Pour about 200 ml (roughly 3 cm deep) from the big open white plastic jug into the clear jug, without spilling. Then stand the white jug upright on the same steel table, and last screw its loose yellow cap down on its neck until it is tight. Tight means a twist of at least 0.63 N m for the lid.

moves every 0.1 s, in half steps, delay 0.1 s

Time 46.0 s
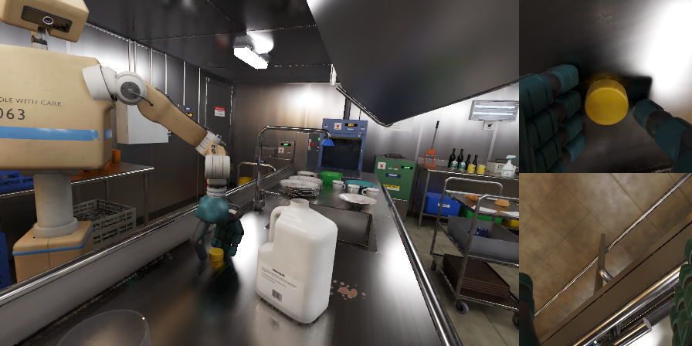C511 R335551281500600500592500539156t500404681i543593684m514593684r486593684l457593684e296511349 L469596436500600500437500423051t500542681i543465684m514465684r486465684l457465684e447520515

L499498501t500488500i500512500m500512500r500512500l500512500
Lt500495498i500501499m500501499r500501499l500501499
Lt500492498i500501499m500501499r500501499l500501499
Lt500497499i500500499m500500499r500500499l500500499
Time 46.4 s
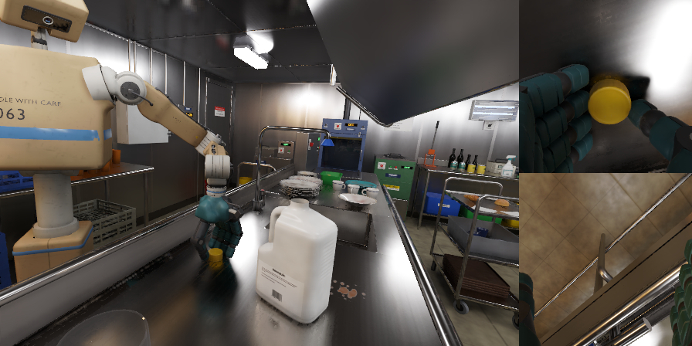C511 R335551281500600500592500539156t500404681i543593684m514593684r486593684l457593684e296511349 L469596436500600500437500423041t500538681i543471684m514471684r486471684l457471684e447520515

Lt500501500i500500501m500500501r500500501l500500501
Lt500502500i500499500m500499500r500499500l500499500
Lt500503500i500498500m500498500r500498500l500498500
Lt500503500i500497500m500497500r500497500l500497500
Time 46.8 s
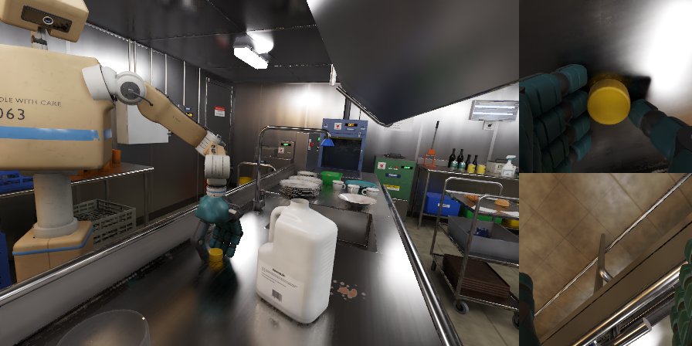C511 R336551281500600500592500539156t500404681i543593684m514593684r486593684l457593684e296511349 L469596435500600500437500423043t500539681i543470684m514470684r486470684l457470684e447520515

Lt500506500i500492500m500492500r500493500l500493500
Lt500510500i500487500m500487500r500489500l500489500
Lt500510500i500487499m500487499
Lt500509500i500489499m500489499r500495500l500495500
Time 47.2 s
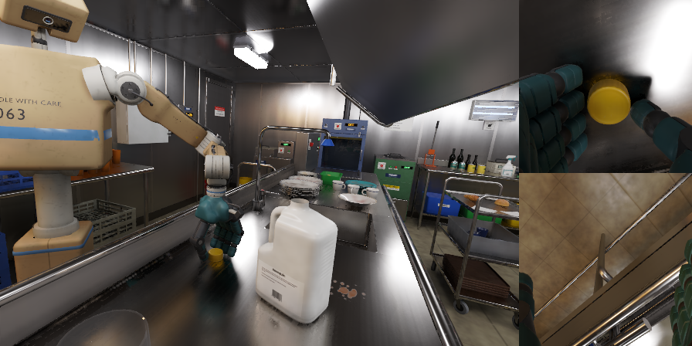C511 R336551281500600500592500539156t500404681i543593684m514593684r486593684l457593684e296511349 L469596435500600500437500423057t500544681i543462684m514462684r486462684l457462684e447520515

Lm500496499
L501496499t500501500i500498499m500501500r500502500l500502500
L504496496t500495499i500501499
L507496493t500485498i500506499m500506499r500506499l500506499
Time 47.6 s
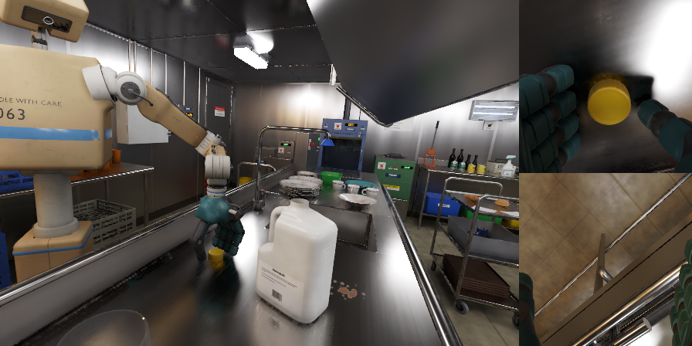C511 R336551281500600500592500539156t500404681i543593684m514593684r486593684l457593684e296511349 L470596435500600500437500423067t500550680i543457684m514457684r486457684l457457684e448521514

L507494490t500476495i500510498m500510498r500510498l500510498
Lt500476494i500511498m500511498r500511498l500511498
Lt500505502i500497501m500497501r500497501l500497501
L499496501t500513503
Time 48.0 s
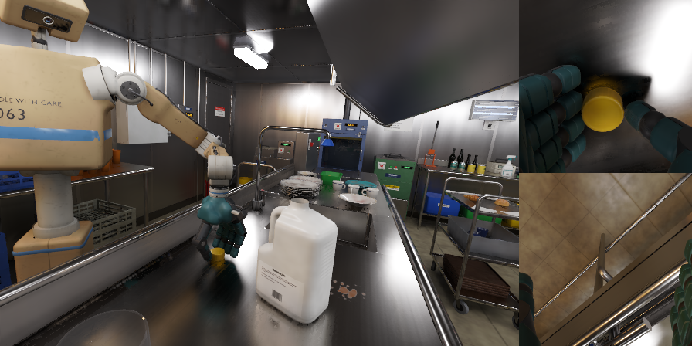C511 R336551281500600500592500539156t500404681i543593684m514593684r486593684l457593684e296511349 L471596433500600500437500423041t500532677i543465682m514465682r486465682l457465682e448521513

Lt500506503i500503501m500498501r500498501l500503501
Lt500502501i500512500m500500501r500500501l500512500
Lt500500501m500500499r500500499
Lt500501500i500512500m500497500r500497500l500512500
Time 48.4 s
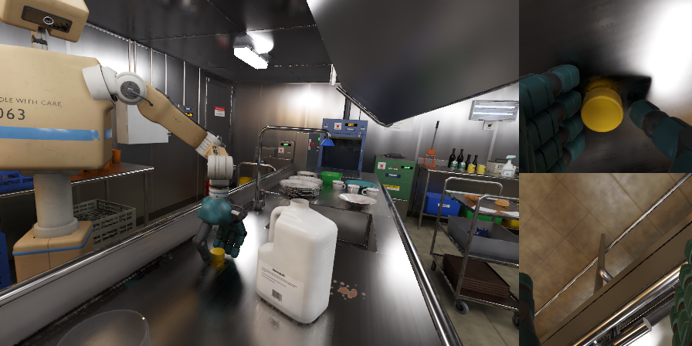C511 R335551281500600500592500539156t500404681i543593684m514593684r486593684l457593684e296511349 L471596433500600500437500423048t500539680i543465684m514465684r486465684l457465684e448521513

Li500512500l500512500
Li500512500l500512500
Li500513500l500513500
Lt500494499i500503499m500503499r500503499l500503499
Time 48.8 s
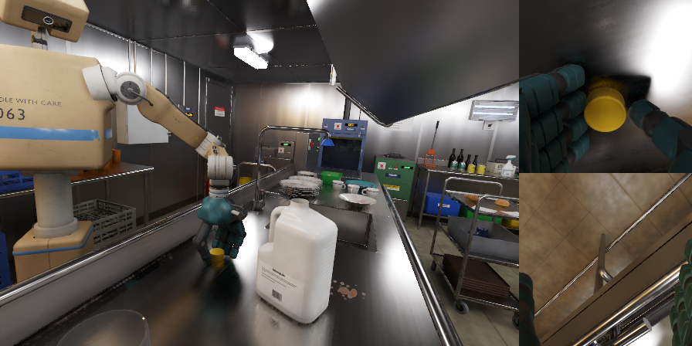C511 R336551281500600500592500539156t500404681i543593684m514593684r486593684l457593684e296511349 L471596433500600500437500423046t500540680i543469684m514469684r486469684l457469684e448521513

Lt500483496i500507498m500507498r500507498l500507498
Lt500496501i500506500m500506500r500506500l500506500
Lt500502501i500508500m500499500r500499500l500508500
Lt500494499i500502499m500502499r500502499l500502499
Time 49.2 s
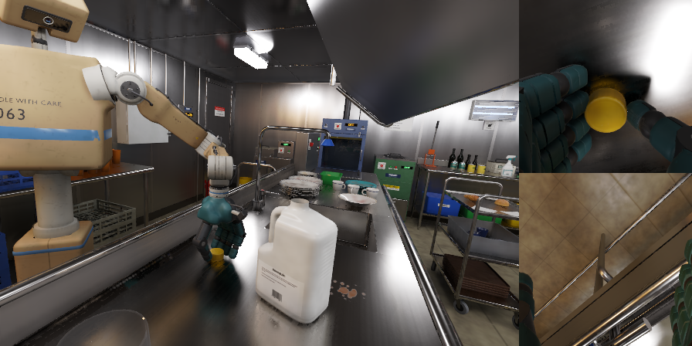C511 R336551281500600500592500539156t500404681i543593684m514593684r486593684l457593684e296511349 L471596433500600500437500423040t500537680i543472684m514472684r486472684l457472684e448521513

Lt500481495i500506498m500505498r500505498l500506498
Lt500471490i500510497m500509497r500509497l500510497
Lt500472490m500510497r500510497
Lt500473491i500512497m500512497r500512497l500512497
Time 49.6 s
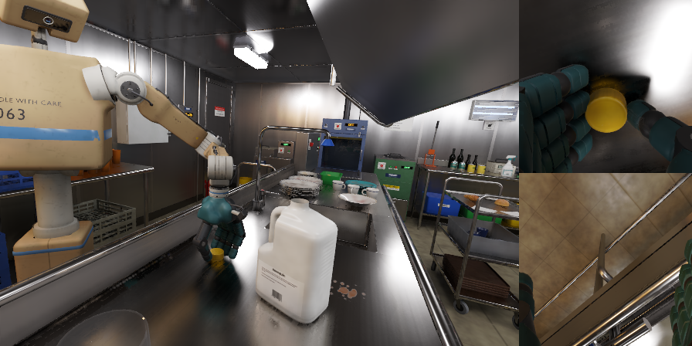C511 R336551281500600500592500539156t500404681i543593684m514593684r486593684l457593684e296511349 L471596433500600500437500423037t500534679i543472683m514472683r486472683l457472683e448521513

hold
hold
hold
hold
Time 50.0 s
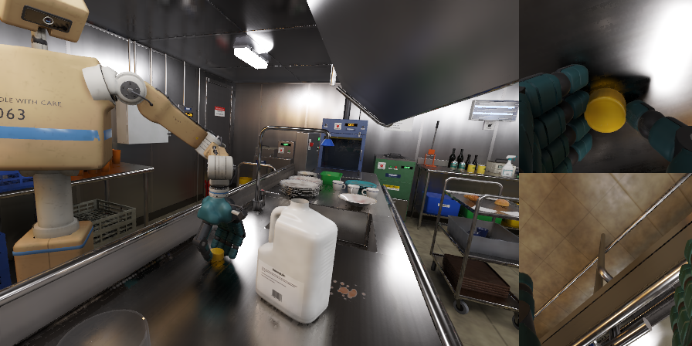C511 R336551281500600500592500539156t500404681i543593684m514593684r486593684l457593684e296511349 L471596433500600500437500423037t500534679i543472684m514472684r486472684l457472684e448521513

L499496501
hold
L499498501
hold
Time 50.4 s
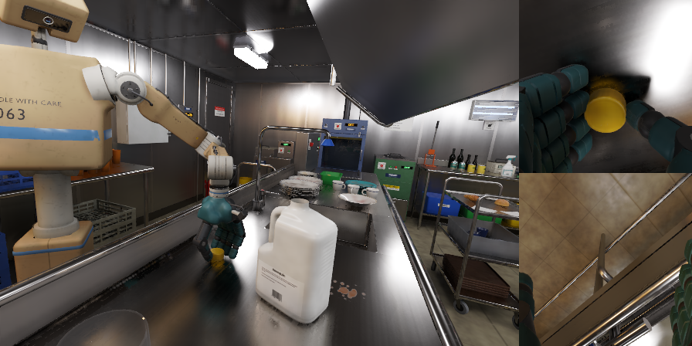C511 R336551281500600500592500539156t500404681i543593684m514593684r486593684l457593684e296511349 L472596433500600500437500423037t500534679i543472684m514472684r486472684l457472684e448521513

hold
R497496503 L499496501
R497486503e507482496 L503486503e500496492
R497470503e507466496 L501470504e500480492
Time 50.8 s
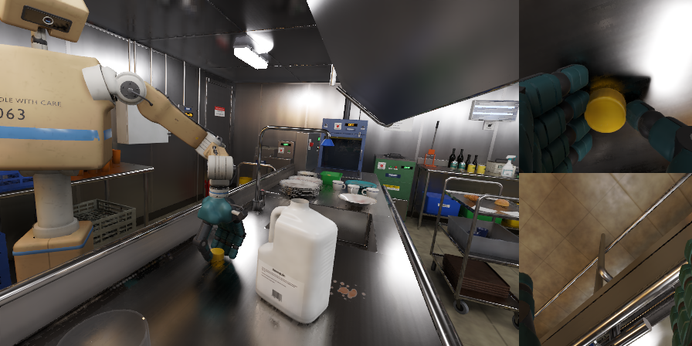C511 R335550281500600500592500539156t500404681i543593684m514593684r486593684l457593684e296510349 L472596433500600500437500423037t500534679i543472684m514472684r486472684l457472684e448520513

R496454501e507450496 L498454504e502466493
R496446501e507444496 L497446503e502460493
R496446501e509444495 L497444500e503460492
R497454503e507448496 L499452501e502466490
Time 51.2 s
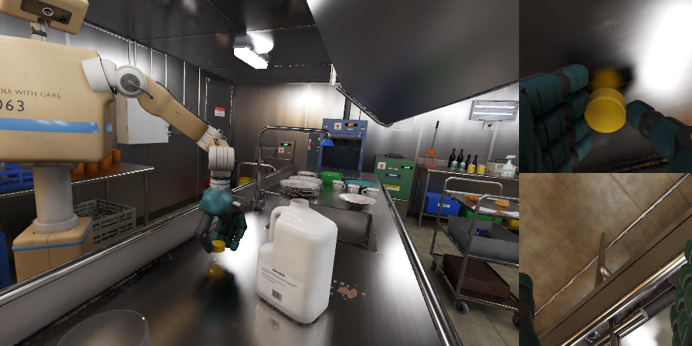C511 R336541281500600500592500539156t500404681i543593684m514593684r486593684l457593684e296501349 L472586434500600500437500423037t500534679i543472684m514472684r486472684l457472684e449510513

R497466503e507454499 L499464501e495476488
R497480503e508466500 L497480503e489492488
hold
hold
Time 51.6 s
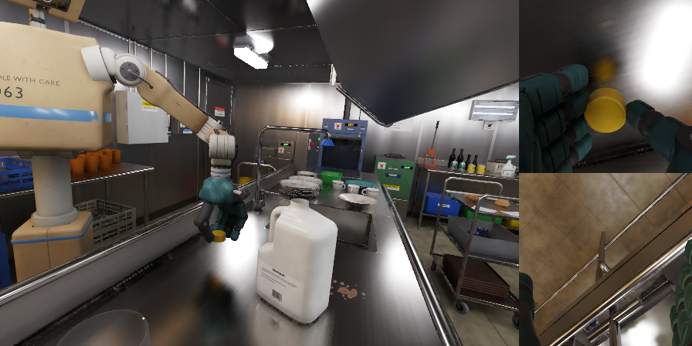C511 R336535281500600500592500539156t500404681i543593684m514593684r486593684l457593684e296495349 L472580434500600500437500423037t500534679i543472684m514472684r486472684l457472684e448506513

hold
hold
L509474495499492499500
L522452485499484499500
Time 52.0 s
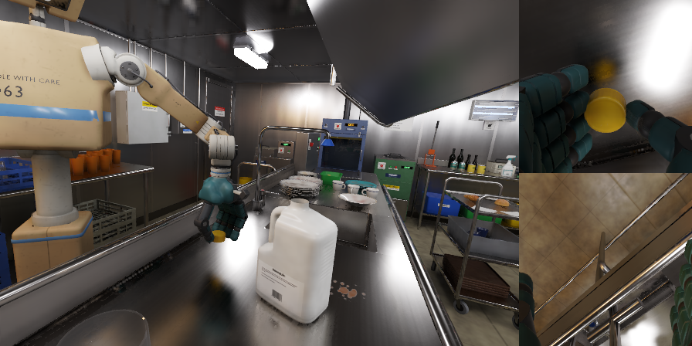C511 R336535281500600500592500539156t500404681i543593684m514593684r486593684l457593684e296496349 L473579433500600500439500421037t500534679i543472684m514472684r486472684l457472684e449504513

L532434476500478500500
L536424472500472500500
L542412466500468500500
L542406466500466500500
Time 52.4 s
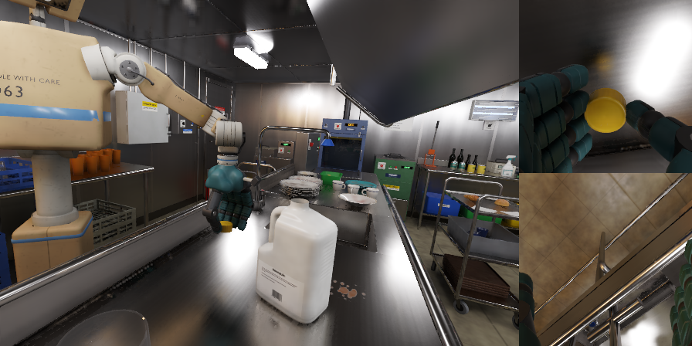C511 R336535281500600500592500539156t500404681i543593684m514593684r486593684l457593684e296496349 L481564427500600500456500410037t500534679i543472684m514472684r486472684l457472684e459494507

L544404465500464500500
L542406466500464500500
L542404469500466500500
L542404469501466499500
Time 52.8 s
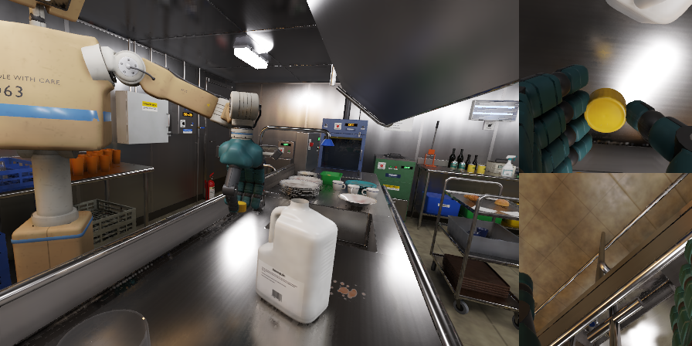C511 R336535281500600500592500539156t500404681i543593684m514593684r486593684l457593684e296496349 L490546419500600500478500402037t500534679i543472684m514472684r486472684l457472684e466483498

L545410466500466497500
L547424462499464499500
L551442455499464499500
L554458450501466499500
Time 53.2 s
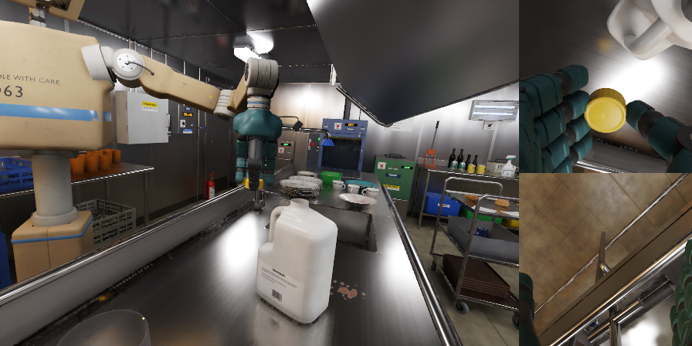C511 R335535281500600500592500539156t500404681i543593684m514593684r486593684l457593684e295496349 L502527410500600499509499400037t500534679i543472684m514472684r486472684l457472684e470481484

L560476444501466499500
L563488442500466497500
L559496446500468497500t500475492i500512496m500513495r500513495l500512496
L551500452500472497500
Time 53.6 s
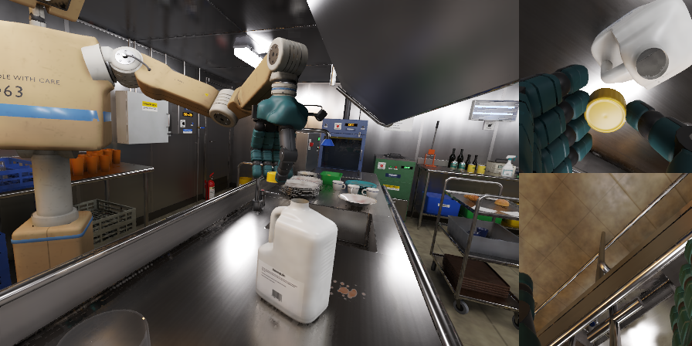C511 R336535281500600500592500539156t500404681i543593684m514593684r486593684l457593684e295496349 L517524397499600500534500406037t500534679i543472684m514472684r486472684l457472684e469483461

R496496504 L541502459500476494500
L532500467500480494500
L516500482
L502500496
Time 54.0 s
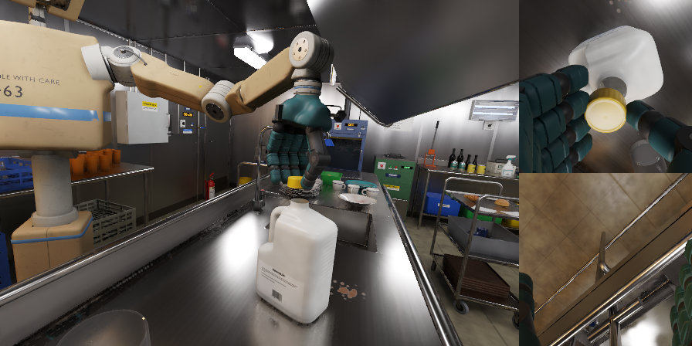C511 R336535281500600500592500539156t500404681i543593684m514593684r486593684l457593684e295496349 L525524390499600500547500412036t500534679i543472683m514472683r486472683l457472683e467478447

hold
hold
L496508504
L496518504
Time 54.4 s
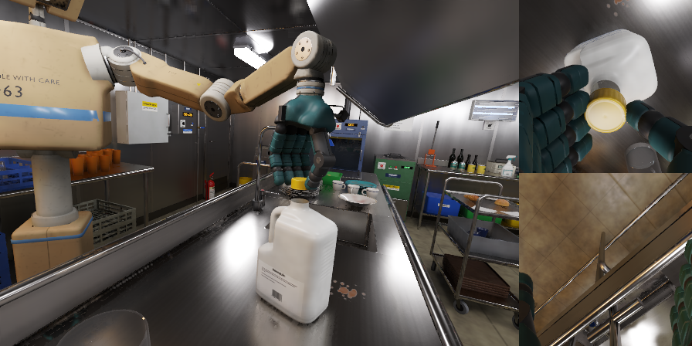C511 R336535281500600500592500539156t500404681i543593684m514593684r486593684l457593684e295496349 L525525390500600500546500411036t500534679i543472683m514472683r486472683l457472683e467479447

L494524503
L494524503
L494520505
L494524505
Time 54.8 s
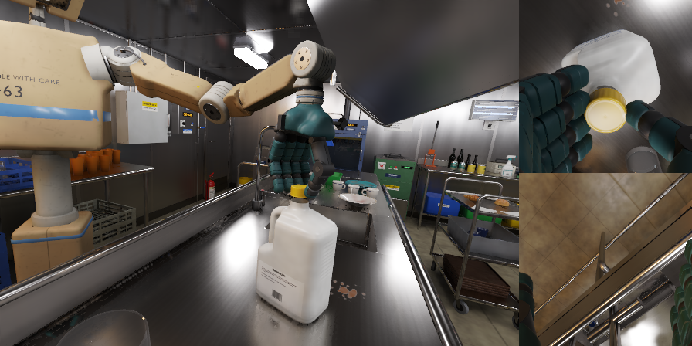C511 R335535281500600500592500539156t500404681i543593684m514593684r486593684l457593684e295496349 L525529390501600500546500411036t500535679i543472683m514472683r486472683l457473683e467481447

L496530504
L498532504t500473491m500511497r500511497
L498532504
hold
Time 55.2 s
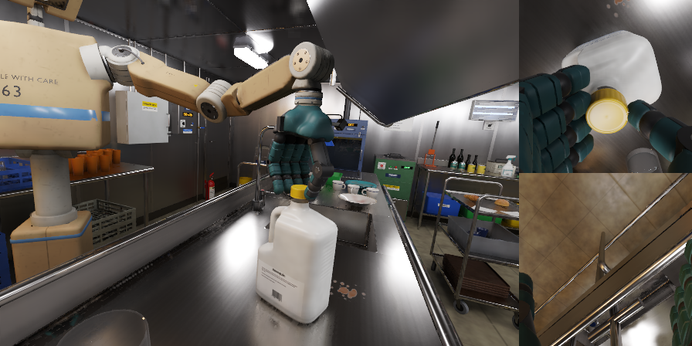C511 R335535281500600500592500539156t500404681i543593684m514593684r486593684l457593684e296496349 L525530390501600501546500411036t500536679i543474682m514474682r486474682l457474682e466480446

hold
L497532506
hold
L497530506
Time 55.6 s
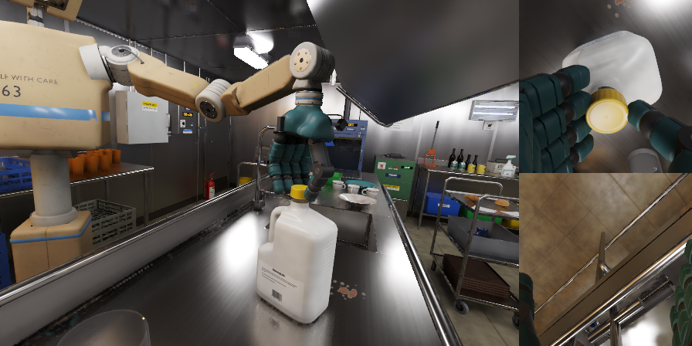C511 R335535281500600500592500539156t500404681i543593684m514593684r486593684l457593684e296495349 L525530390501600501546501411036t500536679i543474682m514474682r486474682l457474682e466480445

L500518506
L500506506
L501496507
L501488507
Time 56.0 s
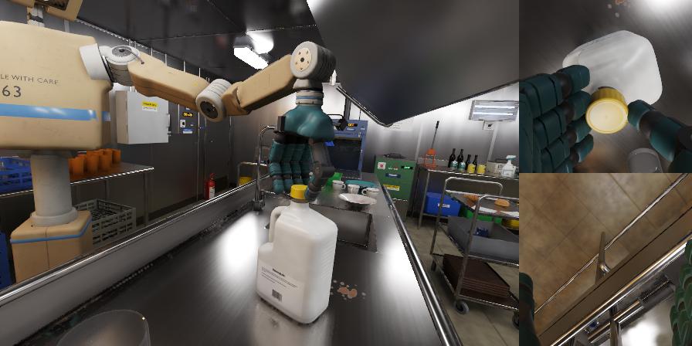C511 R335535281500600500592500539156t500404681i543593684m514593684r486593684l457593684e296496349 L525529390500600501546501411037t500536679i543473683m514473683r486473683l457473683e466480446

L500488508
hold
hold
hold
